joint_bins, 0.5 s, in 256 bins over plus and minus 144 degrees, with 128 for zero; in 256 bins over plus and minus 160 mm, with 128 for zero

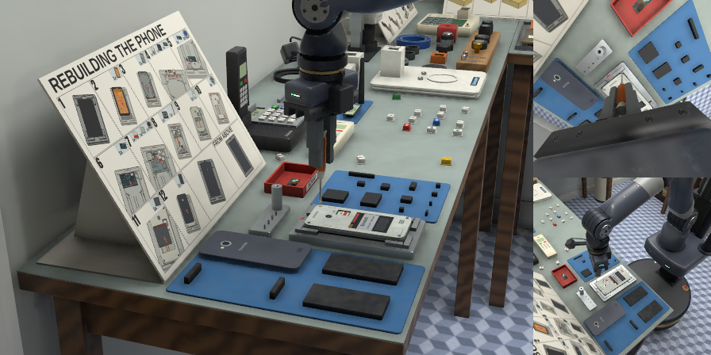R joints 0 36 73 0 71 23, 558 1 100, 0 0 -100, -39 -92 0, 14. Torso joints 380. Base. Camera 254 1055 537, 32 -86 -39, -94 -34 -2

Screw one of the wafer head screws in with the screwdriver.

128 128 128 128 128 75 1 128 128 128 128
